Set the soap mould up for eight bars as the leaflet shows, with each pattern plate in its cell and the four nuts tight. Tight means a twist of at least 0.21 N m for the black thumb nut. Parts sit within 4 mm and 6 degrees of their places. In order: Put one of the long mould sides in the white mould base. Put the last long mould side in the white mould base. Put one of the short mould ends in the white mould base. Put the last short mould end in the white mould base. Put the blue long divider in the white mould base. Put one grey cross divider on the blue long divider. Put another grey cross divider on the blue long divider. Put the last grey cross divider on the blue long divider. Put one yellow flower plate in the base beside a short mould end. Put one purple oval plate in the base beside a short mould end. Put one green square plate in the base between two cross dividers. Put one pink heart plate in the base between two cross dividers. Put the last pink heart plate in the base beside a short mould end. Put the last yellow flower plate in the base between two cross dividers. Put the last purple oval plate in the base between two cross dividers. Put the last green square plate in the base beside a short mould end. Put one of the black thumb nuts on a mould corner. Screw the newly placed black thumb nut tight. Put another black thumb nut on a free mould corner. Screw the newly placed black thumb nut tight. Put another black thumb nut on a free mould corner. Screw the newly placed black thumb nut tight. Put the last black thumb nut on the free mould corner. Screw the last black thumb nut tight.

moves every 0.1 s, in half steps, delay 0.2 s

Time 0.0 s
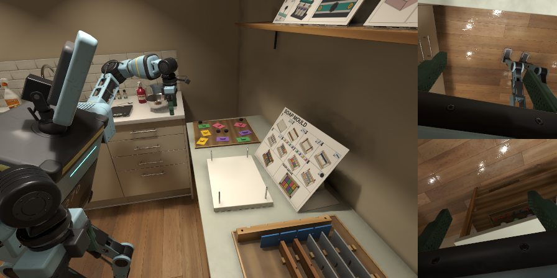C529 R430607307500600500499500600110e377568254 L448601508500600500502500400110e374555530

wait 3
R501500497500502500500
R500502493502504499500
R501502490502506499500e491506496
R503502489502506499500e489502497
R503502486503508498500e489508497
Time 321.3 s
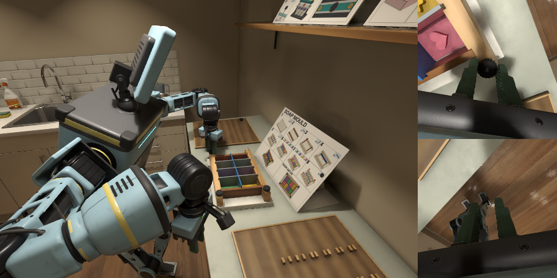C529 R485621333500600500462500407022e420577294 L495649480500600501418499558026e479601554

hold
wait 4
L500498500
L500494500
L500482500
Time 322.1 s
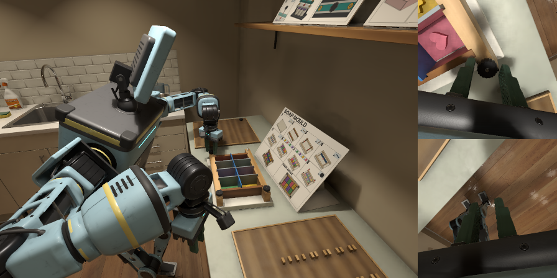C529 R485621333500600500462500407022e420577294 L495649480500600501419499559035e479601554

L500466500
L500450500
L501442502
L500450500
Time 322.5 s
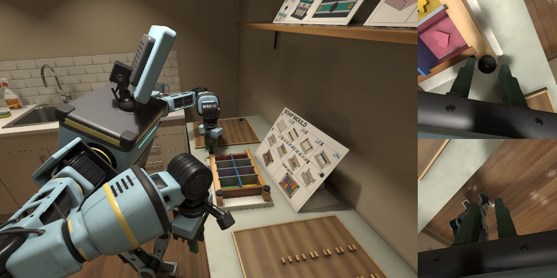C529 R485621333500600500462500407022e420577294 L495643480500600501419499559035e480598554

L500464500499500498500
L502482499
L500494500
hold
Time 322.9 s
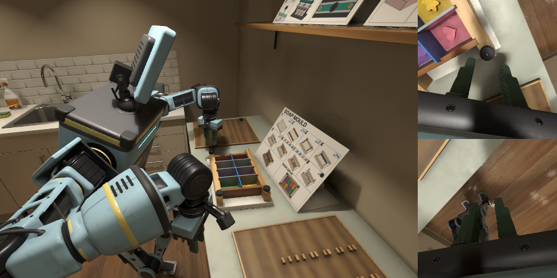C529 R485621333500600500462500407022e420577294 L495633480501600500419501558035e480594554

hold
hold
B499503500
B497509500
B495515500
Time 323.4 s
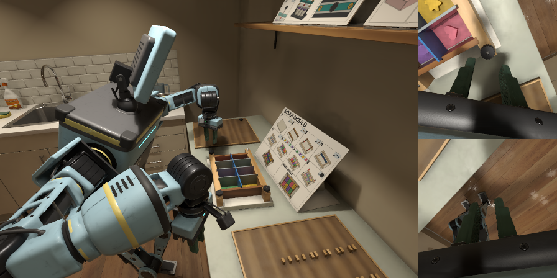C529 R485621333500600500462500407022e420577294 L495633480501600500419500558035e480594554

L499502506498500501500 B493521500
B492525500
L501500502 B491529500
B490532500
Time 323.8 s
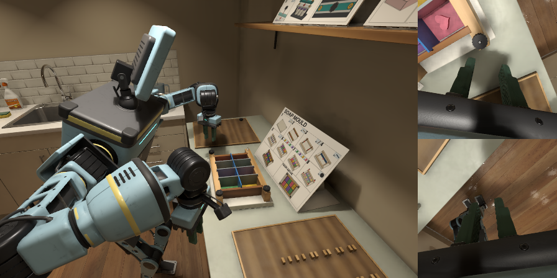C529 R484621342500600500462500407022e418577303 L493634489500600500419500558035e478594563

B489534500
B489535500
B489534499
B489533499
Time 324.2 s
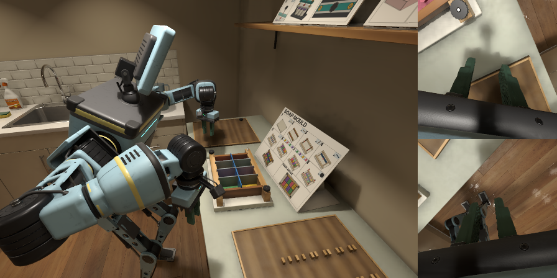C529 R481621358500600500462500407022e416577318 L491633504500600500419500558035e476594578

B490531500
B491527500
B493522500
B495517500
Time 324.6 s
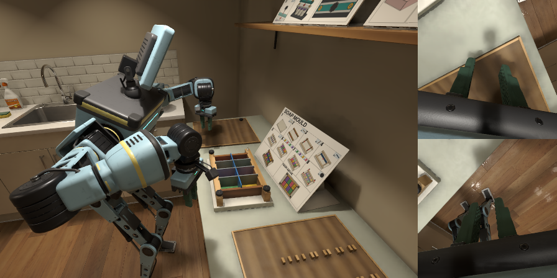C529 R478620373500600500462500407022e413577332 L488634520500600499419500559035e474594592

B497511500
B498505500
hold
hold
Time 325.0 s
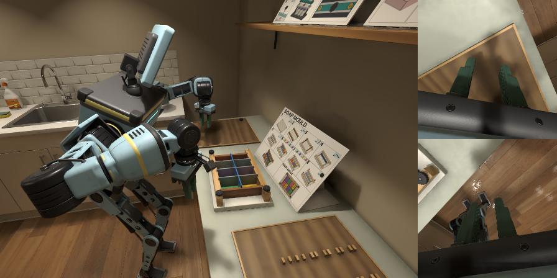C529 R478620377500600500462500407022e412577338 L488634524500600499419500559035e473594598

hold
hold
hold
hold
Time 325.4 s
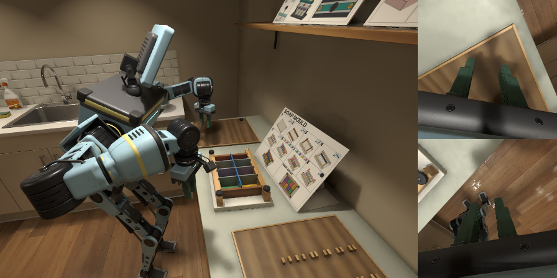C529 R478621377500600500462500407022e412577338 L488634524500600500419500559035e473594598

hold
L515502521500494500504
L534506547500490500500
L552508573500484500500
L567510590500478500500
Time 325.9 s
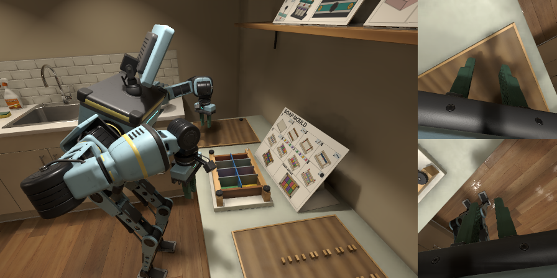C529 R478621377500600500462500407022e412577338 L490634527500600500417500556039e470595601

L574512600500476500500
L575512602502476499500
L575512602502476499500e470498521
L576510601502478499500e477496516
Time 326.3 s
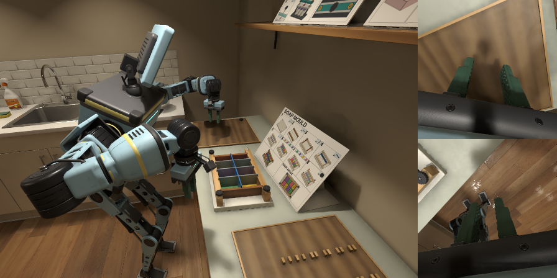C529 R478621377500600500462500407022e412577338 L504636547499600499409500542039e460597609

L577510603501478497500
L576512604502476499500
L576512604502476499500
L576514601502476499500
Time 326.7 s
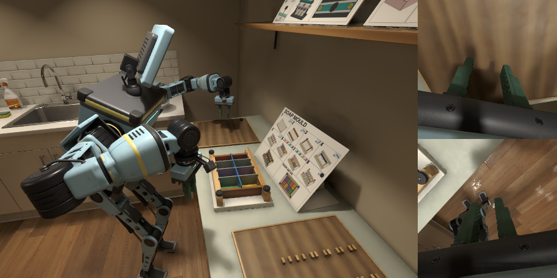C529 R478621377500600500462500407022e412577338 L520639570500600500403500526039e457597611

L578516600501476497500
L576522596501478497500e537498472
L566538588502482499500
L560550578502486499500
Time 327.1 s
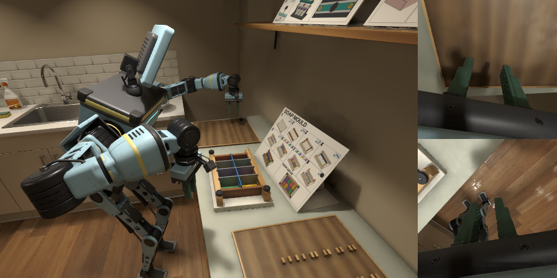C529 R478621377500600500462500407022e412577338 L536642593500600499400500508039e463598607

L547552560502492499500
L534542540502496499500
L520526521
hold
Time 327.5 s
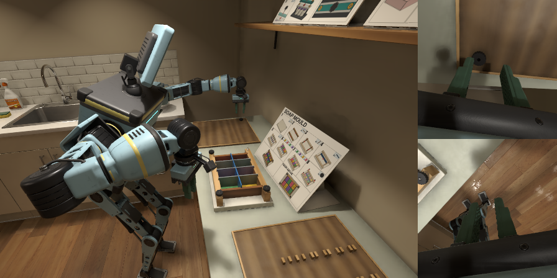C529 R478621377500600500462500407022e412577338 L548653609499600499400499499039e472600598

hold
hold
hold
hold
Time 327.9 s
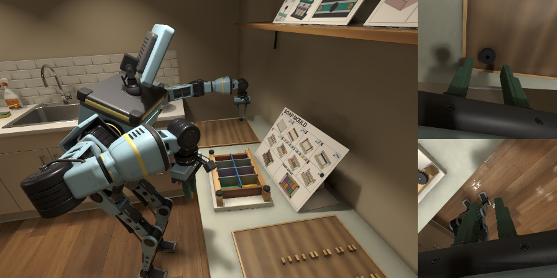C529 R478621377500600500462500407022e412577338 L549654610499600500400499499039e473601597

L500516500
L499532498
L499538498500498500500
L500534500
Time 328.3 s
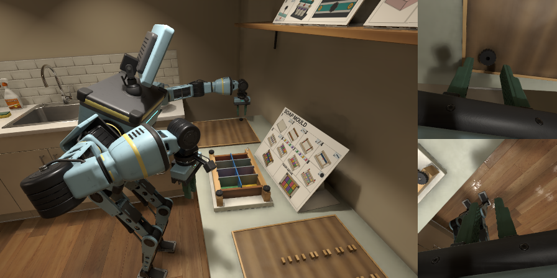C529 R478621377500600500462500407022e412577338 L548659610499600500400499498039e473602597

L500530500
L500524500
L500514500
hold
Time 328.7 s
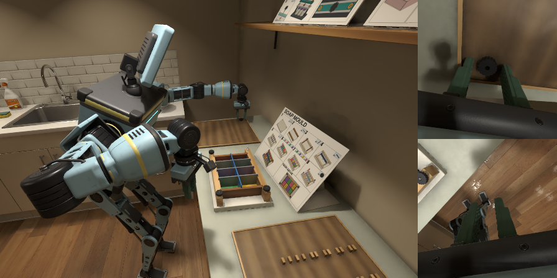C529 R478621377500600500462500407022e412577338 L548664610500600500400500498039e473605597

hold
L500500500500500500460
hold
hold
hold
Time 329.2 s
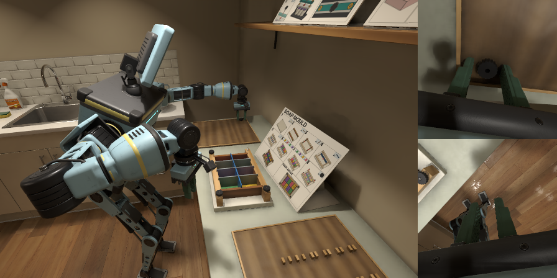C529 R478621377500600500462500407022e412577338 L549665610500600500400500498027e473605597

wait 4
L500496500
L499486498
L499470494500498500500
L499446479500490500500
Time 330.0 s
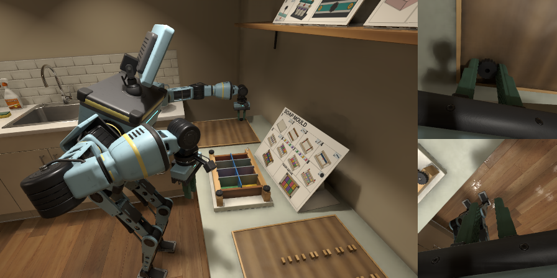C529 R478621377500600500462500407022e412577338 L549664610500600500400500498026e473605597

L498424463500480500500e495466510
L495414439500464500500
L494418419500446500500
L494444407500434500500
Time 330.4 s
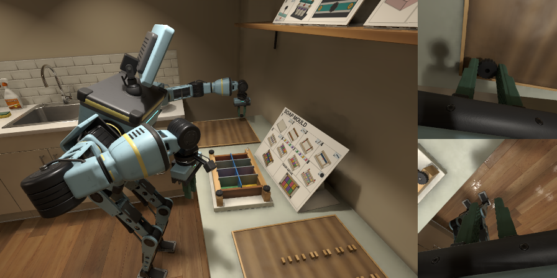C529 R478621377500600500462500407022e412577338 L548651604500600500401500486026e471599600

L495468400498426501500
L492486397498420501500
L492494399498418501500e519496481
L492500397498416501500
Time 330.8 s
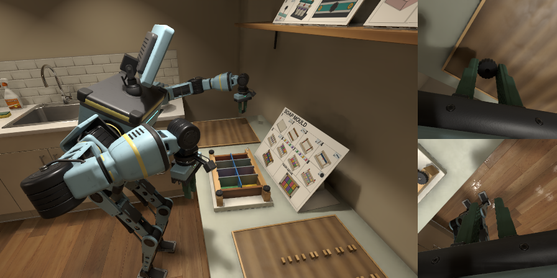C529 R478621377500600500462500407022e412577338 L547640583500600501421501439026e473597598

L492498397498416501500
L492500397498416501500
L492500397500416500500
L493500394500414500500
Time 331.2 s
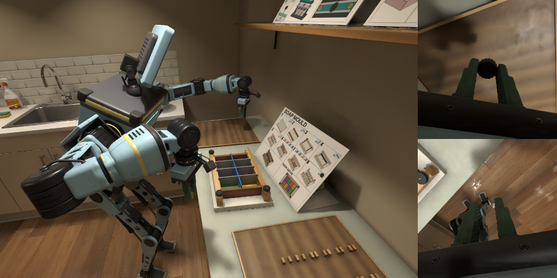C529 R478621377500600500462500407022e412577338 L546639560500600501472501404026e478598591

L494500391498412501500e529496452
L492500392497412499500e530496449
L492498392499410498500
L493500389500408500500
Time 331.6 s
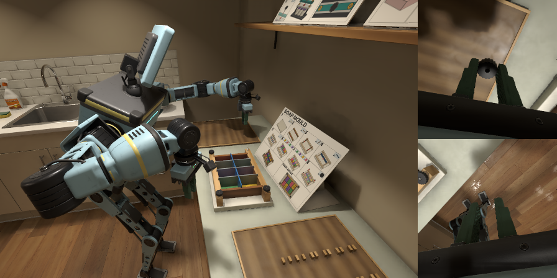C529 R478621377500600500462500407022e412577338 L544639534500600501544500410026e485598581

L494498388500408500500
L492500388500410500500
L492500388500408500500e521494419
L494500391500410500500
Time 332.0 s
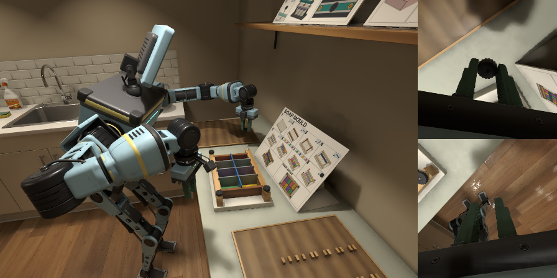C529 R478621377500600500462500407022e412577338 L543639512500600501588501452026e492599564

L495502400499418498500
L494508419499434498500
L497520450499458498500
L499528479500480500500
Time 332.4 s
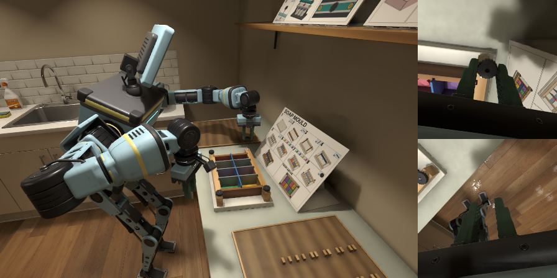C529 R478621377500600500462500407022e412577338 L542640487500600501598500519026e494599546

L500520496
hold
hold
hold
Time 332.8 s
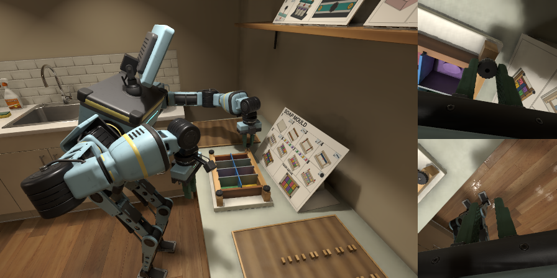C529 R478621377500600500462500407022e412577338 L542644485500600501596500527026e494601544

L500502500
L500506500
L500510500
L500510500
L500510500
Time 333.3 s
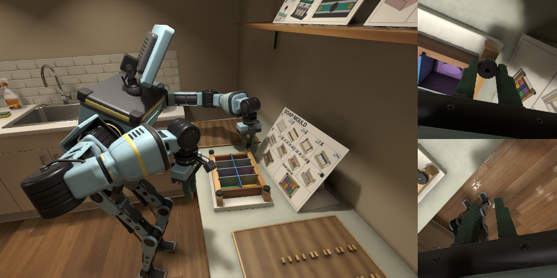C529 R478621377500600500462500407022e412577338 L542645485500600501596500527026e494601544

L500512500
L500512500
L500510500
L500508500
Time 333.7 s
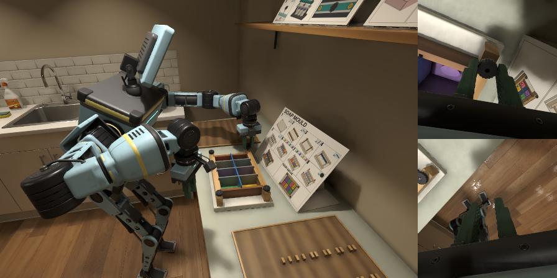C529 R478621377500600500462500407022e412577338 L542648485500600501596500527026e494603544

hold
hold
L500502500498508501500
L500502500498550501500
L500502500500594500500e501492502
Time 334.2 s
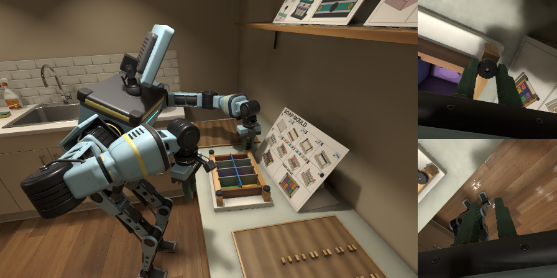C529 R478621377500600500462500407022e412577338 L542648485500600501597500525026e494603544

L499502498500612500500
L499502498500616500500
L499502498500616500500e500494500
L500502500500616500500
